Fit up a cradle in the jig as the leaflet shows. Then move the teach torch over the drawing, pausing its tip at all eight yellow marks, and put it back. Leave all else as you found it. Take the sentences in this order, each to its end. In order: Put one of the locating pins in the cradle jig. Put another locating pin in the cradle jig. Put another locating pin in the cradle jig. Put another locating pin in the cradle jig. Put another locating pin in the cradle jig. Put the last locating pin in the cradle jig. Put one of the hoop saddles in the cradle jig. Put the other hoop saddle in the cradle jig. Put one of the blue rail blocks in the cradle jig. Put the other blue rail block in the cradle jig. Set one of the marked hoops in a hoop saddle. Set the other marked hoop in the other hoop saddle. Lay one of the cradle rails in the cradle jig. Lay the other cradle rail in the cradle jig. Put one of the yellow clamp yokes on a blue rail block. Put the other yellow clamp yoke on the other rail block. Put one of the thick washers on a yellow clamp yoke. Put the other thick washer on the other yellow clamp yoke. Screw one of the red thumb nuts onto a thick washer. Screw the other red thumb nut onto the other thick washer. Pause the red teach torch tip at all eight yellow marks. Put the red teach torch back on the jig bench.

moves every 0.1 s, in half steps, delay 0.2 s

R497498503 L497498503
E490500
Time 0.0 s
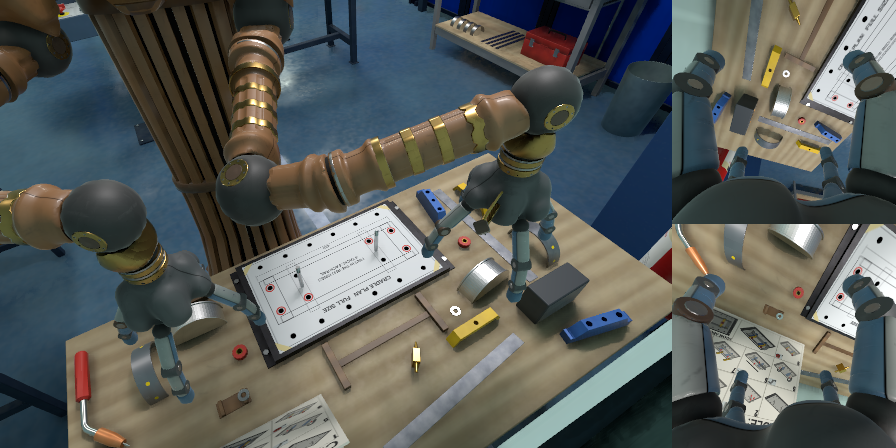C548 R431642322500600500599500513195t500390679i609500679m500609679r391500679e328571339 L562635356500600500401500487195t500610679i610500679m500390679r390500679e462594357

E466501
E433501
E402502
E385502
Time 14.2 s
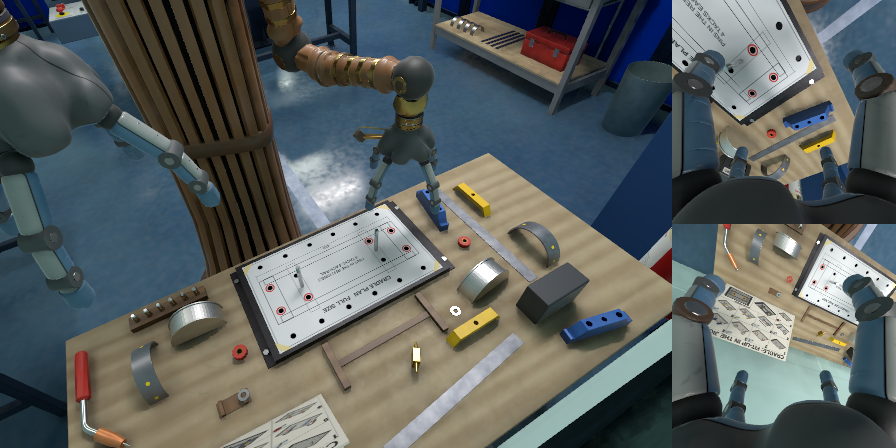C548 R433570324502600500599498513195t500390679i609500679m500609679r391500679e329501339 L533661425500600500439500580195t500610679i610500679m500390679r390500679e464605503

R520496515501500494500e508526501
R524494517501500492500e508526501
R526492519501500490500e510528501
R526492519501500490500e514532502
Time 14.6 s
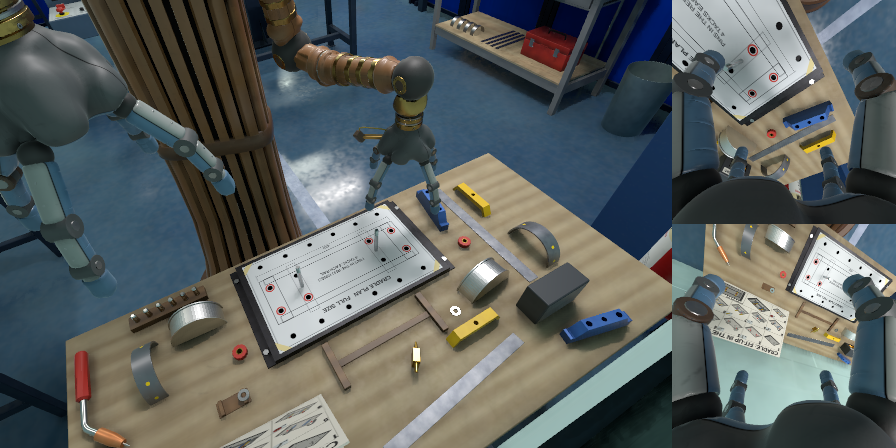C548 R439569327508600501599492514195t500390679i609500679m500609679r391500679e330507339 L533661425500600500440500580195t500610679i610500679m500390679r390500679e464605503

R527492522503500490500e512538503
R529490522503500488500e516540504
R529490522502500488500e511542505
R529488522502502486500e513540506
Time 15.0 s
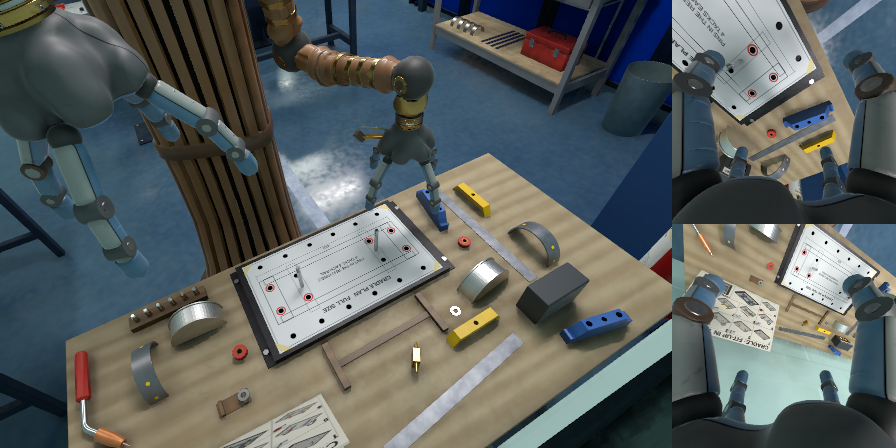C548 R446567331515599503598484514195t500390679i609500679m500609679r391500679e333514339 L533661425500600500440500580195t500610679i610500679m500390679r390500679e464605503

R531486522504502486500e515544508
R533484522504502484500e519550510
R534482520504502484500e519548510
R532480520504502484500e519550512
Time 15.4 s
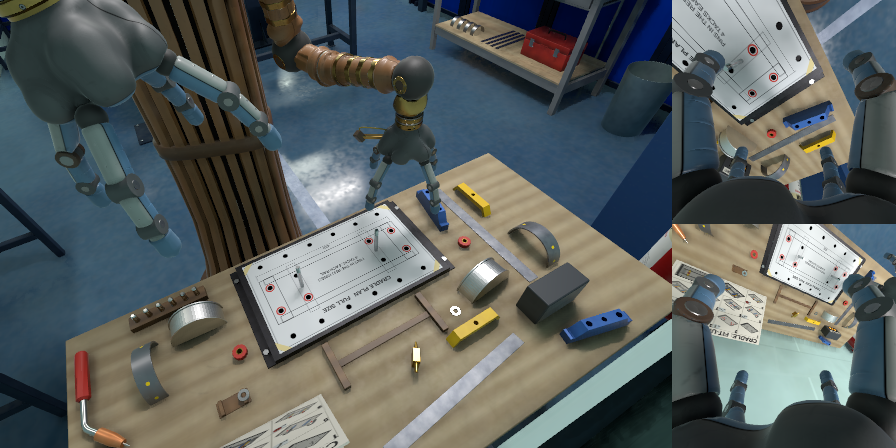C548 R454564335525597506596474512195t500390679i609500679m500609679r391500679e336524341 L533660425500600500440500580195t500610679i610500679m500390679r390500679e464605503

R532478520504504482500e520552515
R530476518506506481500e520556519
R528474516506506481500e522558521
R528474514506506481500e525558523
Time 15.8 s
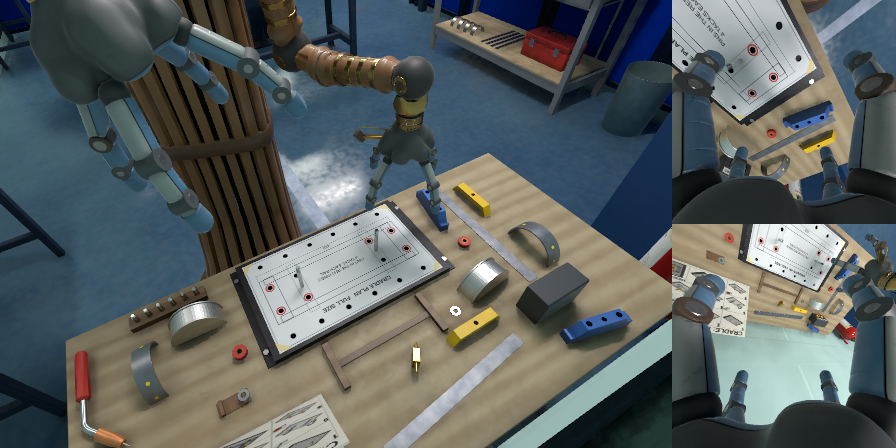C548 R461560339536593508593463508195t500390679i609500679m500609679r391500679e340532343 L533661425500600500440500580195t500610679i610500679m500390679r390500679e464605503

R527472509505506480500e525558525
R524470505505508478500e525558527
R518470502507508479500e526560532
R512472498509510479500e526560536
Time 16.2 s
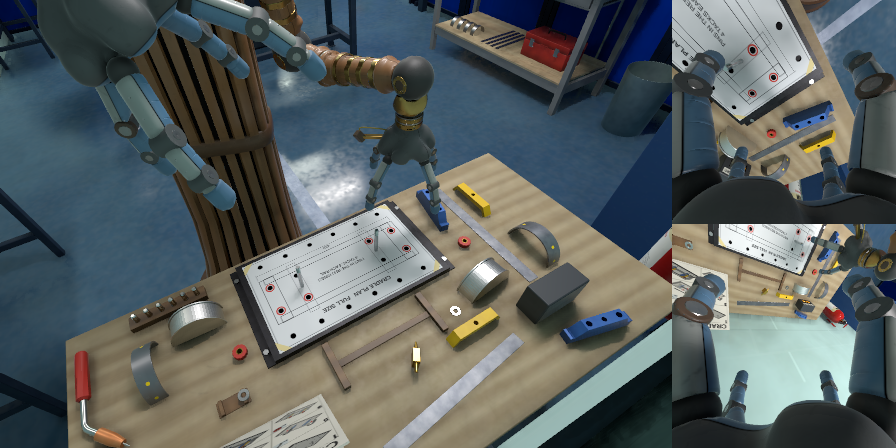C548 R469553341551585511586448501195t500390679i609500679m500609679r391500679e346548350 L533661425500600500440500580195t500610679i610500679m500390679r390500679e464605503

R509476491509512479500e525560538
R503482488509512479500e525560541
R496488483510514481500e523560543
R491496479510516483500e522560547
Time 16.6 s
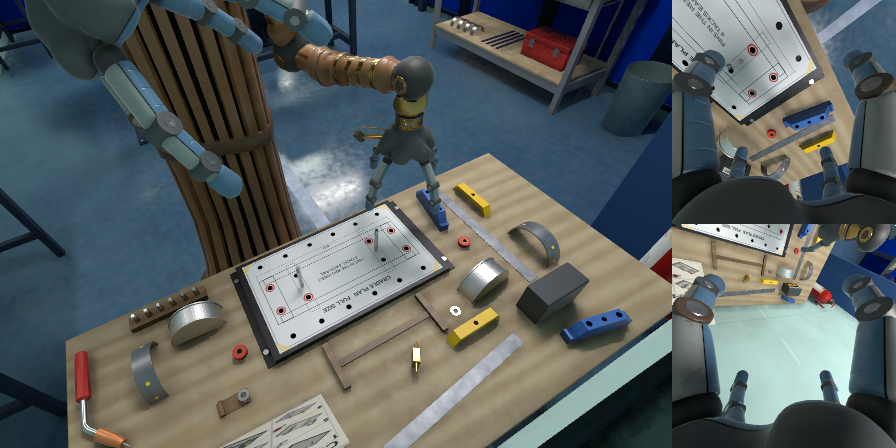C548 R473548339565575512576436490195t500390679i609500679m500609679r391500679e352561358 L533661425500600500440500580195t500610679i610500679m500390679r390500679e464605503

R485504476510518483500e520560551
R477514473512518485500e516558552
R471524472514520488500e515556556
R463534471513520490500e513554558
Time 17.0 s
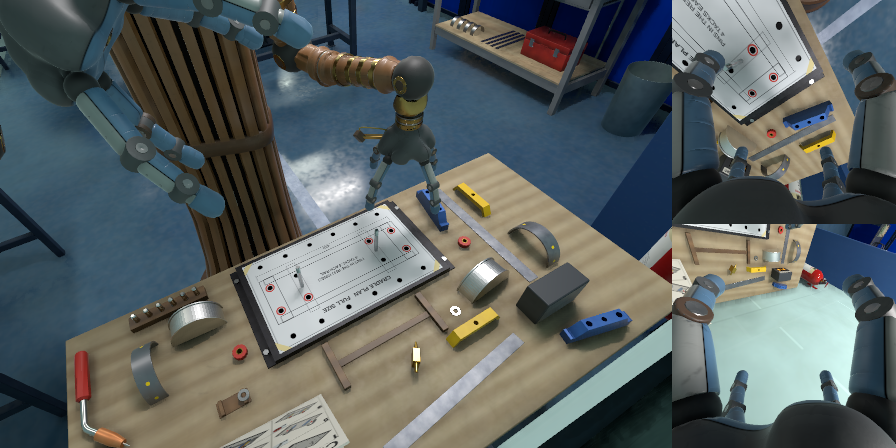C548 R471548333574567510567429477195t500390679i609500679m500609679r391500679e355571366 L533661425500600500440500580195t500610679i610500679m500390679r390500679e464605503

R457546470513522492500e509552560
R451556472515522494500e504552561
R445564473517524496500e502548563
R439572474516524498500e500546564
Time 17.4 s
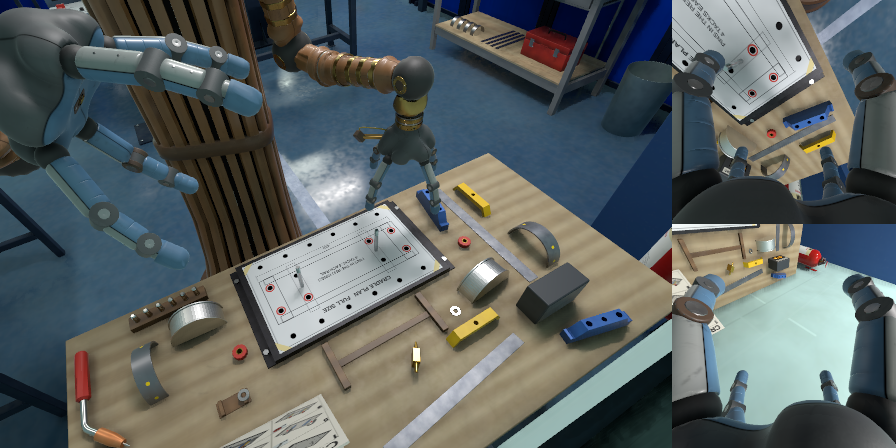C548 R462558325580560504555429456195t500390679i609500679m500609679r391500679e358586383 L533661425500600500440500580195t500610679i610500679m500390679r390500679e464605503

R432582479516524500500e496542566
R425590484516524504500e491540567
R419596488515524506500e489538567
R414600493517524508500e485536567
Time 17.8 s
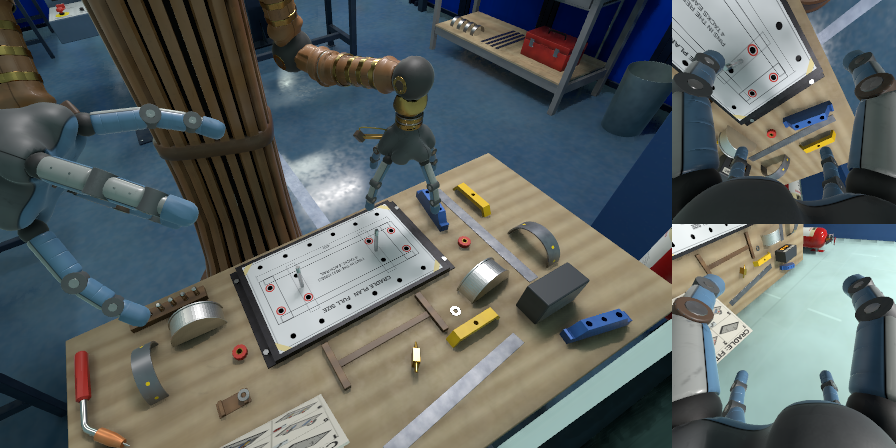C548 R447577319580559497545436438195t500390679i609500679m500609679r391500679e356596398 L533660425500600500440500580195t500610679i610500679m500390679r390500679e464605503

R409604501517524510500e483532566
R402606508517524510500e480530566
R396606513517524512500e476526565
R391606518516522514500e474522563
